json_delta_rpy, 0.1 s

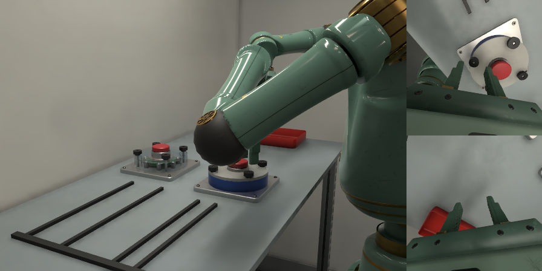R 432 -214 947, 0 0 -100, 64 77 0, 50. L 346 99 918, 0 0 -100, 75 -66 0, 42. Base. Camera 5 981 1195, 45 -86 -24, -89 -46 0

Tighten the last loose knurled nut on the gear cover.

{"left": {"position": {"x": 1.8, "y": 5.1, "z": 7.8}, "rotation": {"roll": -0.2, "pitch": -0.2, "yaw": 2.7}}}
